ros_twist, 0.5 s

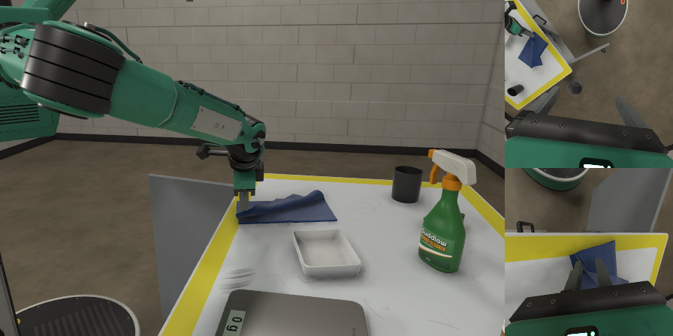R 459 -469 399, 21 34 -92, 49 78 40, 26. L 575 -61 900, 0 0 -100, 0 100 0, 110. Camera 1 -1155 763, 55 77 -32, 82 -58 0

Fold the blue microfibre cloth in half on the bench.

right_twist: {linear: {x: 0.161, y: 0.025, z: 0.097}, angular: {x: -0.39, y: 0.24, z: 0.00}}
right_gripper: {position: 0.033}
left_twist: {linear: {x: 0.001, y: -0.001, z: 0.000}, angular: {x: 0.00, y: 0.00, z: 0.00}}
left_gripper: {position: 0.110}
